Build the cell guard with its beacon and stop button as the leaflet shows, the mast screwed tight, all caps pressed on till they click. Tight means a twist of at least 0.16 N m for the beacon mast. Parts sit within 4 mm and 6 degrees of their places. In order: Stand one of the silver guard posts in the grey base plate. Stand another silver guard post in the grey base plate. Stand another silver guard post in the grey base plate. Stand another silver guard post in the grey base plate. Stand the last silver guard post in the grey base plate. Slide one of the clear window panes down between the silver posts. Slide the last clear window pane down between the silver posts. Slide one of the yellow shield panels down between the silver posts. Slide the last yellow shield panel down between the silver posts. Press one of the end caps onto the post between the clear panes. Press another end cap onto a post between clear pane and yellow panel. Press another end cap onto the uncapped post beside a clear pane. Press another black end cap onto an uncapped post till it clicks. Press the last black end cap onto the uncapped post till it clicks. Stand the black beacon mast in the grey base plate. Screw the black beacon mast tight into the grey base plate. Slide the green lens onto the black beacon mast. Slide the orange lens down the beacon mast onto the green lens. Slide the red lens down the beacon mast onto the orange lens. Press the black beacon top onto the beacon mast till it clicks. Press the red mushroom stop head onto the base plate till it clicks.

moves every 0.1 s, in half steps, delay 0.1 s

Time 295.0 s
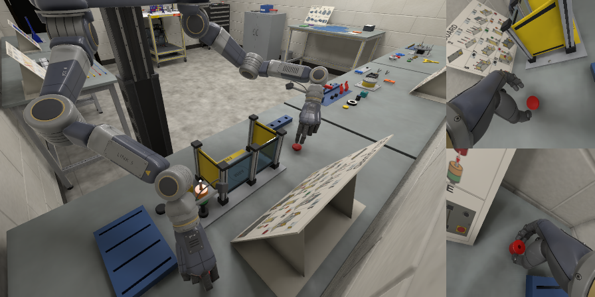C538 R489636304500600500543500410030t515524625i524569626m506568626r490540566l479539559e405561353 L579624428500600500534500594057t515489625i524418626m506417625r490460566l479461560e530574497

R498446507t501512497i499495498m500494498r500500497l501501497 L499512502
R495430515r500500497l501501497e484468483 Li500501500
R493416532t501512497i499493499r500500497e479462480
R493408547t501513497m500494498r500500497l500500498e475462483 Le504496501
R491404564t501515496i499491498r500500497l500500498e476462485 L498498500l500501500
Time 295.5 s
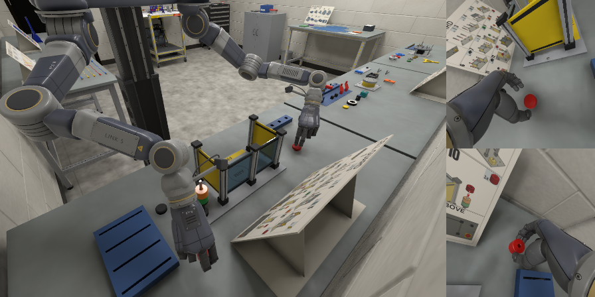C538 R488618309500600499543499410028t515526624i524570625m506568625r490540560l479540555e400554349 L579627428500600500534500594056t515488625i524418625m506418625r490460566l479460560e529575496

R490406578t501516496m500493498l500500498e483464488 L498498500
R489418585r500501498l500501498e492470492
R488430587e499474494
R489444583r499501499l500501499e503478495
R490460577e510486498
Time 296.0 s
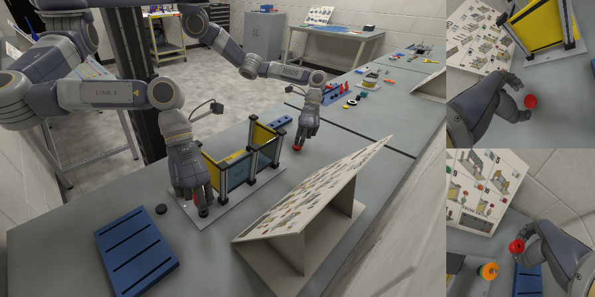C538 R486596331501600499543499410028t515526624i524569625m506567625r490541557l479541552e395545346 L579627428500600500534500594056t515488625i524418626m506418625r490460566l478461560e529575497

R491476566t502516496r500501499l500501499e512490499
R493490555e513498501
R496504536
R498514517r499501499
R498512507502498501500
